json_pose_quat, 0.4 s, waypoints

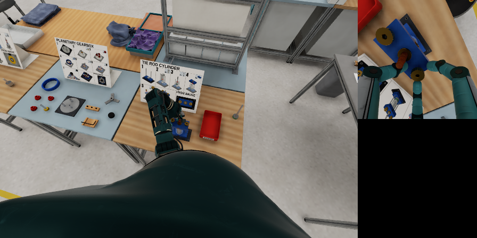R 504 140 959, 1 0 -100, -37 93 0, 41, tips 0 -29 152, 25 15 153, -25 14 153. Base. Camera 95 14 1720, 48 11 -87, 21 -98 0
{"arm": {"position": [0.504, 0.140, 0.959], "rotation": [0.003, -0.188, 0.982, -0.001], "gripper": 0.041, "thumb": [0.000, -0.029, 0.152], "index": [0.025, 0.015, 0.153], "middle": [-0.025, 0.014, 0.153]}, "base": [0.000, 0.000, 0.000]}

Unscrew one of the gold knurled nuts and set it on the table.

{"arm": {"rotation": [0.002, -0.190, 0.982, -0.001], "gripper": 0.019, "thumb": [0.000, -0.017, 0.153], "index": [0.016, 0.009, 0.153], "middle": [-0.016, 0.009, 0.153]}}
